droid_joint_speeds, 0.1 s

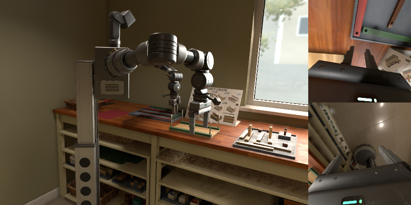R joints 117 64 -121 114 -79 8 2, 436 -454 211, 0 0 -100, -70 -71 0, 110. L joints 96 44 -123 108 -66 -14 114, 494 372 85, 11 15 -98, 60 78 18, 33. Torso joints 881. Base. Camera 131 -1433 515, 11 98 -19, 99 -10 3

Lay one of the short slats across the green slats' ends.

[-0.05, 0.00, -0.01, 0.02, 0.05, -0.05, 0.02, 0.00, -0.09, 0.59, 0.11, -0.21, 0.08, -0.20, -0.77, 0.70, 0.026, 0.000, 0.000, 0.00]
